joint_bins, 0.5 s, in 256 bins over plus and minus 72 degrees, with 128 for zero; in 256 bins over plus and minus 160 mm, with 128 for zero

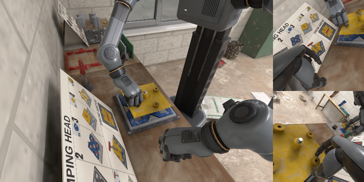R joints 90 15 -138 45 16 48 74, 617 62 861, 0 0 -100, -12 99 0, 18, tips 17 22 124, 26 70 125, 6 44 74, -13 40 66. L joints 70 58 -99 43 -23 53 96, 687 328 915, 0 0 -100, -57 82 0, 24, tips 17 -19 124, 26 -74 125, 6 -44 75, -13 -41 66. Torso joints 689. Camera 906 402 1324, -51 -55 -66, -75 66 2

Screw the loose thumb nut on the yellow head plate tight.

128 128 128 128 128 128 129 25 128 133 128 127 122 128 128 128 129 128 128 129 128 128 128 127 128 128 128 64 128 128 128 128 128 128 128 128 128 128 128 128 128
